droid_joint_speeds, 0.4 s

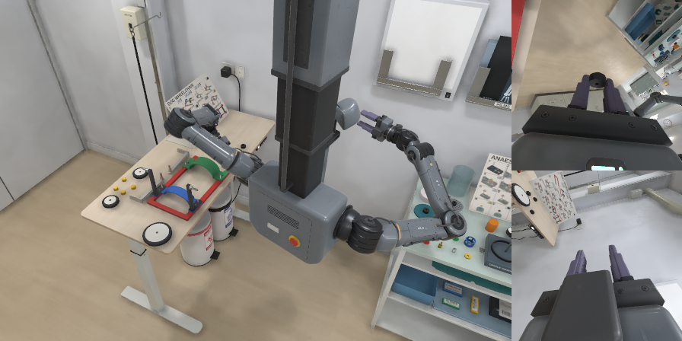R joints 75 40 -52 106 -28 22 -1, 512 28 1335, 9 99 6, 2 -6 100, 44. L joints 35 134 -62 117 -58 66 -53, 171 491 1069, 2 -68 -74, 60 -58 55, 28. Torso joints 388. Base. Camera -818 -484 2228, 58 48 -66, 63 -77 -1

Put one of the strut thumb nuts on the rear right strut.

[0.00, 0.00, 0.00, 0.00, 0.00, 0.00, 0.00, 0.53, -0.65, 0.03, -0.35, -0.61, -0.07, 0.17, -0.60, 0.98, 0.000, 0.000, 0.000, 0.000]
